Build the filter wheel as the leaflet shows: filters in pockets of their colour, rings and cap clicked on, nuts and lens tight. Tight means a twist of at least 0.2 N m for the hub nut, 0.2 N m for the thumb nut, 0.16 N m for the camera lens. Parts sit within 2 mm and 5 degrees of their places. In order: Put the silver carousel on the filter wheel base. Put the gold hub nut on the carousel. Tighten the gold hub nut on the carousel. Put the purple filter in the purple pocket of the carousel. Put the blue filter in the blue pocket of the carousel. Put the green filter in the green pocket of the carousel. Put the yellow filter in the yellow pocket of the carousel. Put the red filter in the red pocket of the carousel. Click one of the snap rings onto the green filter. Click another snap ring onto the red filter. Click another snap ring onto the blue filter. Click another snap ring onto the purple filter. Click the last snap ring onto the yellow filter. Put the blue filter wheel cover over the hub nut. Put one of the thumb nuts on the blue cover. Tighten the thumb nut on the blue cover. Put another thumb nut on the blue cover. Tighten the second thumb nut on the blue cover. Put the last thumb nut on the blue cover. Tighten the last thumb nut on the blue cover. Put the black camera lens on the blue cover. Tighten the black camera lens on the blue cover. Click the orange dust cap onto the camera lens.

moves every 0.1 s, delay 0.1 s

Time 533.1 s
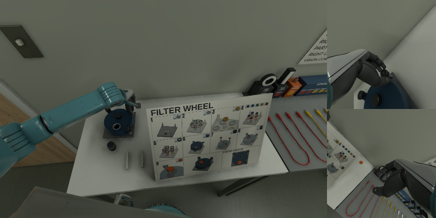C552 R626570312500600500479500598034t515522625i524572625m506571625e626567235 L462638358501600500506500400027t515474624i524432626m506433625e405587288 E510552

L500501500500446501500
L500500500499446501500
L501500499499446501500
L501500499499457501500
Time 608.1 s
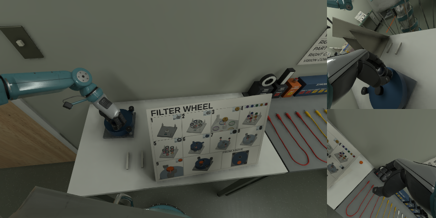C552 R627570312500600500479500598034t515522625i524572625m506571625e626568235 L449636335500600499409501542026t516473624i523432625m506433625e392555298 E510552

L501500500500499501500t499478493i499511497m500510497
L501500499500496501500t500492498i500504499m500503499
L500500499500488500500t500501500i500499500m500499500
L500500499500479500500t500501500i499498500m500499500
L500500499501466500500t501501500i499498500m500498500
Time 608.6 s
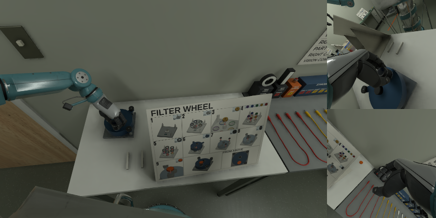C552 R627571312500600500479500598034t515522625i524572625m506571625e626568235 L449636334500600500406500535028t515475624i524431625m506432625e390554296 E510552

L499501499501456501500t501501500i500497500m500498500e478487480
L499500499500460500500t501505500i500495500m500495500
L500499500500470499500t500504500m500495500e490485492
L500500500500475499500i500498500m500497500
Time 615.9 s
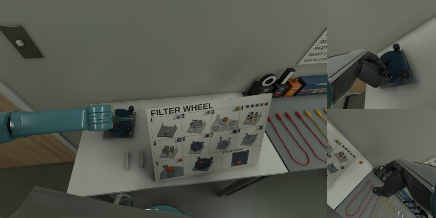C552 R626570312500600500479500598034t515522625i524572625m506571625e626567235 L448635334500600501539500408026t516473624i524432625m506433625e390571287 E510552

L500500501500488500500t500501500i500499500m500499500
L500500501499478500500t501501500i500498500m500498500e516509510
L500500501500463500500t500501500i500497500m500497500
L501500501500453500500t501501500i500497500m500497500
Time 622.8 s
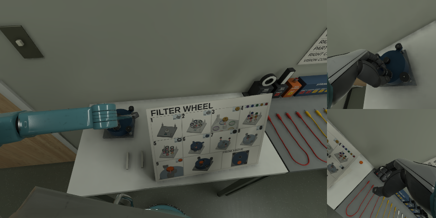C552 R627570312500600500479500598034t515522625i524572625m506571625e626567235 L449635334500600500549500413025t517473624i525433625m506433625e393573289 E510552

L500500501500494500500t501500500i500499500m500499500
L500500501500494500500t501501500i500498500m500499500
L500500501500496500500t501501500i500498500m500498500
L500500500t501501500i500497500m500497500
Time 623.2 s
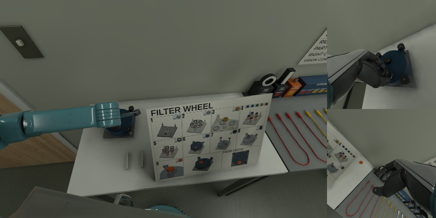C552 R627570312500600500479500598034t515522625i524572625m506571625e626567235 L449635334500600500556500417030t516476624i525431625m505431625e395575289 E510552

Lt500506500i500494500m500493500
Lt499506500i500496500m501495500
Lt499501500i499500500m501500500
Lt499491500i499507500m501508500
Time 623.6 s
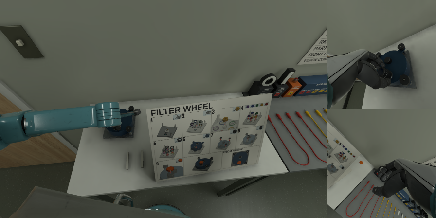C552 R627570312500600500479500598034t515522625i524572625m506571625e626567235 L449635334500600500556500417040t516481624i525426625m506426625e395575289 E510552

Lt499487500i499511500m500511500
Lt499497500i500503500m500502500
Lt500491497i499502499m500502498
Lt502479493i499507497m500507496
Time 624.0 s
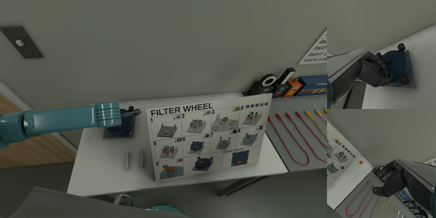C552 R627570312500600500479500598034t515522625i524572625m506571625e626567235 L449635334500600500556500417029t515476625i524432626m506431626e395575289 E510552

Lt503469489i498513496m499513495
Lt503472490
Lt503471489i498514496m499514495
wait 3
L499499501500503500500
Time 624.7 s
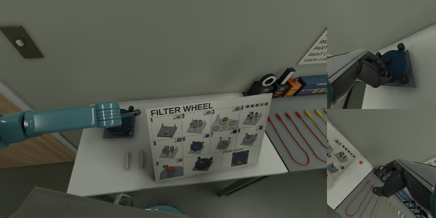C552 R627570312500600500479500598034t515522625i524572625m506571625e626567235 L449635334500600500556500417025t516473624i523432625m506432624e395575289 E510552

L499499500500506500500
L499499500500508500500
L499499500500508500500
L500499500500508500500t500471490
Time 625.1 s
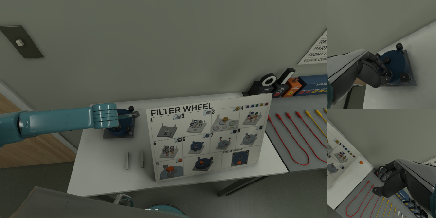C552 R627570312500600500479500598034t515522625i524572625m506571625e626567235 L449635334500600500549500413025t518473624i523432625m506433624e393574289 E510552

L500500500500509500500
L500500500500509500500
L499499500500508500500t497471489i499515496m501512496
L500500500500499500500
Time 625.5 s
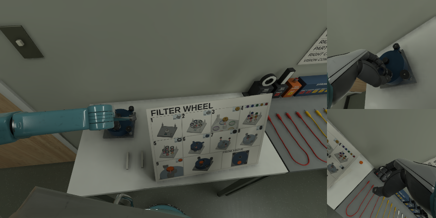C552 R627570312500600500479500598034t515522625i524572625m506571625e626567235 L449635334499600500538500408025t520473624i523432625m505433624e391572287 E510552

hold
Lt494472489
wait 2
Lt496479493i498511497m500509497
Lt498493498i499504499m500503499
Lt500501500i500499500m500499500
Lt500501500i500499500
Lt500501500i500498500m500498500
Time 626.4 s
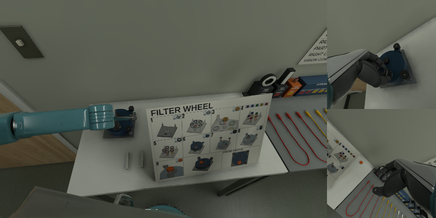C552 R627570312500600500479500598034t515522625i524572625m506571625e626567235 L449635334499600500541500409028t520475624i524431625m506432625e391573287 E510552

Lt500502500i500498500m500498500
L500500500t500504500i500496500m500496500
Lm500496500
Lt498504500i500499500m500498500
Lt497502500
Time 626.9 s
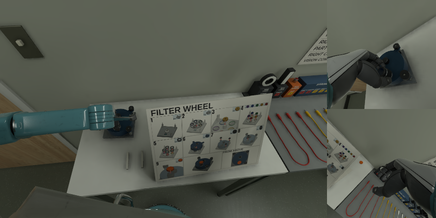C552 R627570312500600500479500598034t515522625i524572625m506571625e626567235 L449635334499600500540500408036t520478624i525427625m506427625e391573287 E510552

Lt496501500
Lt497500500i499500500m501500500
L500499500
L500493500
L500486500
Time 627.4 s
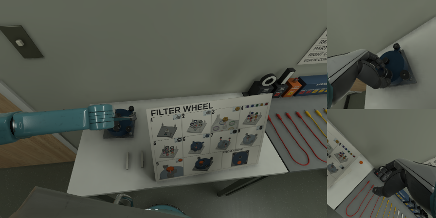C552 R627570312500600500479500598034t515522625i524572625m506571625e626567235 L449635334499600500540500408037t516480624i524427625m506427625e391572287 E510552

L498476502500501500500
L494467506500502500500
L489459512500504500500
L485457516500506500500
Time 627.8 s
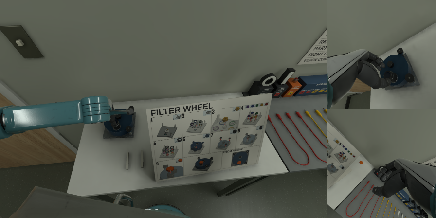C552 R627570312500600500479500598034t515522625i524572625m506571625e626567235 L448625335500600500539500408037t516480624i524427625m507427625e388568288 E510552

L485461516500507499500
L487467513500506499500e487477495
L491477509500504500500e491483497
L494486506
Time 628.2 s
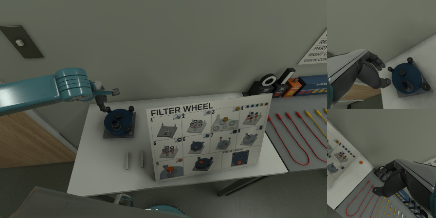C552 R627570312500600500479500598034t515522625i524572625m506571625e626567235 L442609341500600500530500405037t516480624i524427625m507427625e382558286 E510552

L497494503500501500500
hold
hold
hold
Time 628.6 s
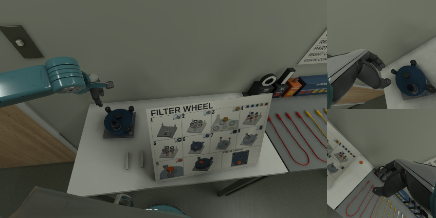C552 R627570312500600500479500598034t515522625i524572625m506571625e626567235 L440605343500600500528500404037t516480624i524427625m507427625e381556285 E510552

B501499497
B504495489
B509488476
B514482464
L503500501 B518477453
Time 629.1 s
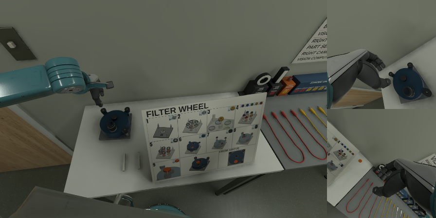C552 R627570312500600500480500598034t515522625i524572625m506571625e627567236 L440605343501600500528500404037t516480624i524427625m507427625e382556286 E510552

B520473444
B522469436
B524466431
B526464427
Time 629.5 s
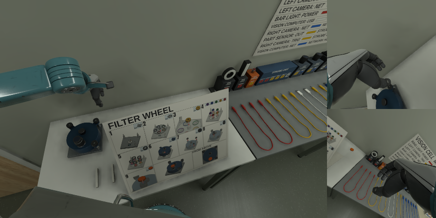C552 R627570312500600500480500598034t515522625i524572625m506571625e626567235 L440605343500600500528500404037t516480624i524427625m507427625e382556285 E510552

B526464426
B525465428
B524466431
B523469436
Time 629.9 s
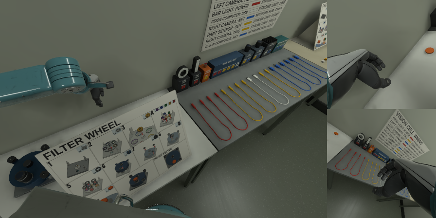C552 R626570312500600500479500598034t515522625i524572625m506571625e626567235 L440605343500600500528500404037t516480624i524427625m507427625e381556285 E510552

B520473443
B517477452
B513482462
B509488474
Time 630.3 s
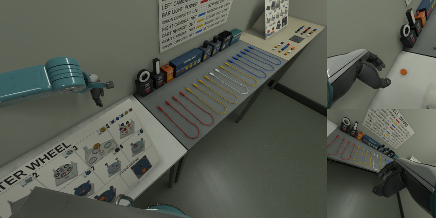C552 R626570312500600500479500598034t515522625i524572625m506571625e625568235 L440605343500600500528500404037t516480624i524427625m507427625e381556285 E510552

B505494487
hold
hold
hold
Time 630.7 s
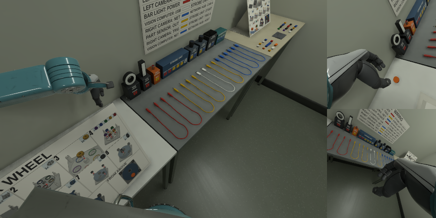C552 R626570312500600500479500598034t515522625i524572625m506571625e626567235 L440605343500600500528500404037t516480624i524427625m507427625e381556285 E510552

hold
hold
hold
hold
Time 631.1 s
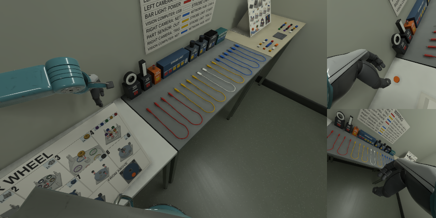C552 R627570312500600500479500598034t515522625i524572625m506571625e626567235 L440605343500600500528500404037t516480624i524427625m507427625e381556285 E510552

Li500498500m500501500
Lt499507501i499490502m499508496
Lt499519502i496478502m498521480
Lt499528499i493472499m499528460
Lt500526497i494477496m501520456
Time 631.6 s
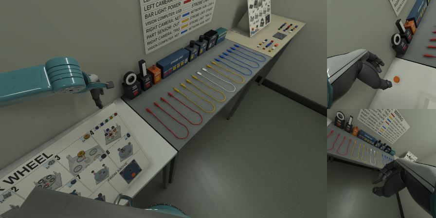C552 R627570312500600500479500598034t515522625i524572625m506571625e626567235 L440605343500600500528500404049t515491626i522411628m505442613e381556285 E510552

Li495488497
Lm501502489
Lm500500496
hold
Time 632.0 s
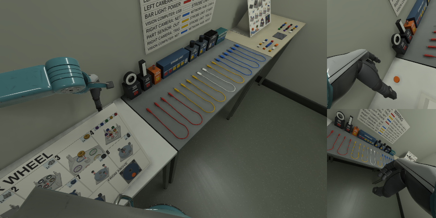C552 R627570312500600500479500598034t515522625i524572625m506571625e626567235 L440605343500600500528500404071t515512623i516395624m506457577e381556285 E510552

Li500499500
hold
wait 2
L494510505500505500500t500489502i500505502
L488521510500511500500t501484502i500511502
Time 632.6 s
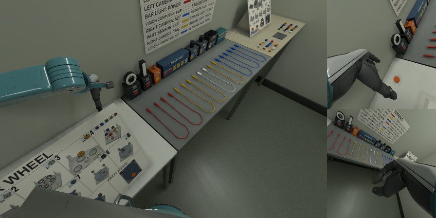C552 R627570312500600500479500598034t515522625i524572625m506571625e626567235 L440605343500600500528500404072t515512623i515394624m506456575e381556285 E510552

L480533515500517500500t500483497i500511501
L476542518500520500500t500488493i500512499
L480552515500516500500t500489486i500511492
L489558509500510500500t501490485i500513485
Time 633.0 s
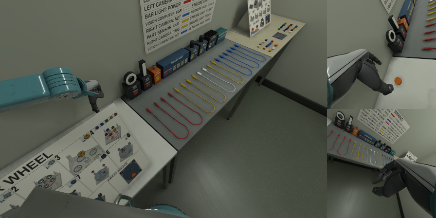C552 R627570312500600500479500598034t515522625i524572625m506571625e626567235 L433618349500600500506500400047t515494622i515407625m506456575e377556280 E510552

L496555503501505500500t500495491i500511484
L498546500t500496494i500503492
L500532499t500499499i500501497
L501519500t500495499i500503500m500500499
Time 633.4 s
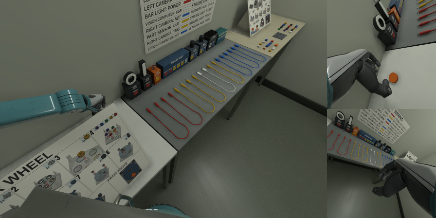C552 R626570312500600500479500598034t515522625i524572625m506571625e626567235 L430640351500600500497500400031t516485608i516422609m506456575e380564280 E510552

L500509500t500499500i500502498
Lt500496499i500504499
L500500500t501491497i502509495m500500497
Lt500501499i500499499m500500501
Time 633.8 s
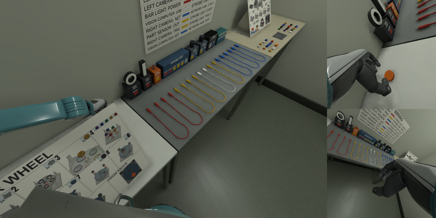C552 R627570312500600500479500598034t515522625i524572625m506571625e626567235 L430646351500600500497500400027t516482607i516424608m506456574e381566280 E510552

Lt500504500m500500501
hold
L500501500e500497503
L500505500
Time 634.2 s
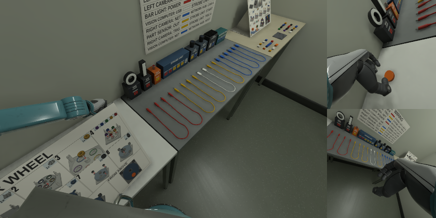C552 R627570312500600500479500598034t515522625i524572625m506571625e626567235 L430646351500600500497500400028t516483607i516423607m506456574e381566280 E510552

L500509501
L500513500
L500515500
L500515500
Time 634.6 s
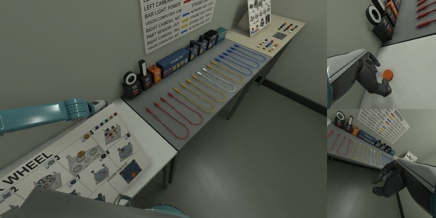C552 R626570312500600500479500598034t515522625i524572625m506571625e626567235 L430649351500600500497500400029t516484607i516423607m506456574e382567281 E510552

L500513500
L500509500
L501505500
hold
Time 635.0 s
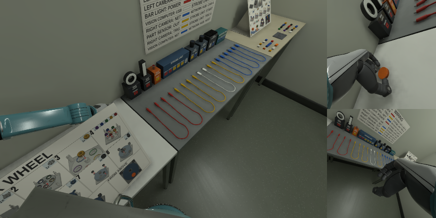C552 R627570312500600500479500598034t515522625i524572625m506571625e626567235 L430654351500600500497500400029t516484607i516423607m506456574e384570281 E510552

hold
Lt500499500
Lt500495499i500505500
hold
Lt501495500i501505500
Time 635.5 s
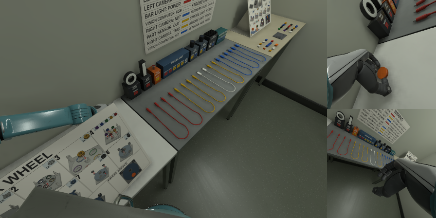C552 R627570312500600500479500598034t515522625i524572625m506571625e626567235 L430655351500600500497500400026t516481606i516425607m506456574e384570281 E510552

Li501505500
Li501505500
Lt500499500i500505500
Lt500499500i500505501
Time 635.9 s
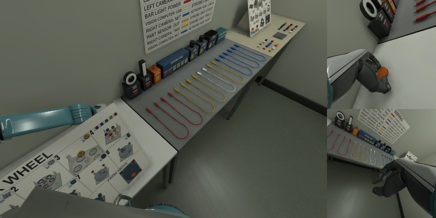C552 R627570312500600500479500598034t515522625i524572625m506571625e626567235 L430655351500600500497500400019t517477607i517431607m506456574e384570281 E510552

Lt500501500i499500500
Lt500498499i500502499m500500499
Lt500495498i501504497m500500497
Lt500494498i501506497
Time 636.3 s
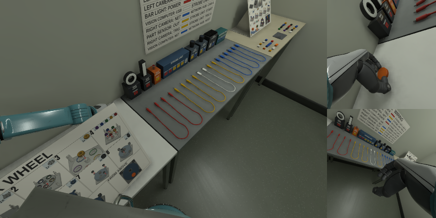C552 R626570312500600500479500598034t515522625i524572625m506571625e626567235 L430655351500600500497500400019t517478607i517432608m506456574e384570281 E510552

Lm500500497
L500495500t500494498i501508498m500500497
L500487500m500500497
L502476500500504500500m500500497
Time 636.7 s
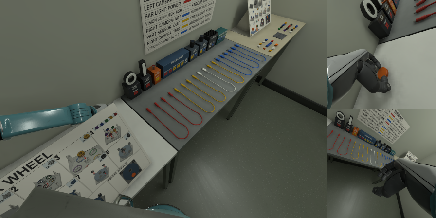C552 R626570312500600500479500598034t515522625i524572625m506571625e626567235 L430653351500600500497500400018t517477607i517432608m506456570e384570281 E510552

L506467499500510500500
L511460497500518500500i501508497m500500497
L516456496499526499500
L517459496499528499500
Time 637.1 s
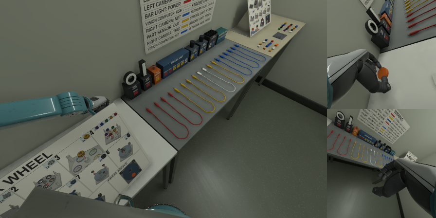C552 R627570312500600500479500598034t515522625i524572625m506571625e626567235 L433639350500600500478500402018t517477607i517432608m506456567e380563280 E510552

L516465496500525500500m500500497
L512474497500519500500
L508483498500512499500
L504491499499506499500m500499499
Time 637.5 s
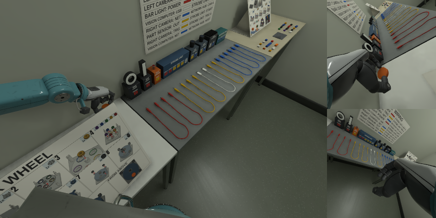C552 R626570312500600500479500598034t515522625i524572625m506571625e626567235 L439625349500600501448500415018t517477607i517432608m506456564e377554280 E510552

hold
L501499501500501500500
L500500500
hold
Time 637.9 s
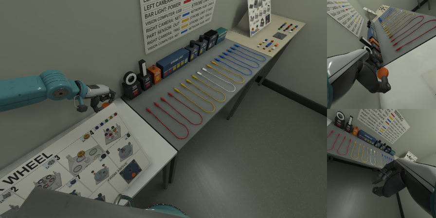C552 R626570312500600500479500598034t515522625i524572625m506571625e626567235 L440623349500600500444500417018t517477607i517432608m506455563e377553280 E510552

B499502504
B495506513
B490511525
B486516537
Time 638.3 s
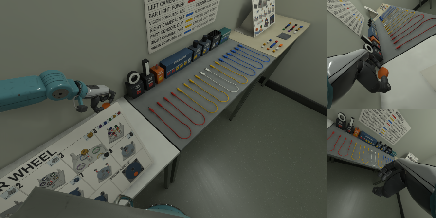C552 R626570312500600500479500598034t515522625i524572625m506571625e626567234 L440623348500600500444500417018t517477607i517432608m506455563e377553281 E510552

B482521547
B479525556
B476528564
B473530569
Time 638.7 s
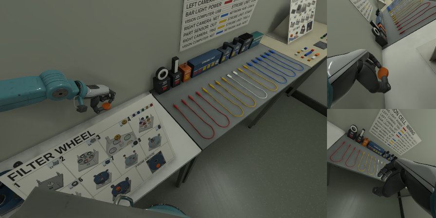C552 R626570312500600500479500598034t515522625i524572625m506571625e628567233 L440624348500600500444500417018t517477607i517432608m506455563e380553284 E510552

B471532573
B471532574
B472531573
B473530570
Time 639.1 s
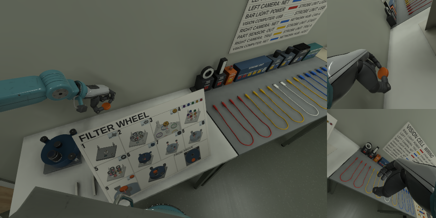C552 R627570312500600500479500598034t515522625i524572625m506571625e629567233 L440624348500600500444500417018t517477607i517432608m506455563e381553284 E510552

B475528565
B478525558
B481521549
B485517539
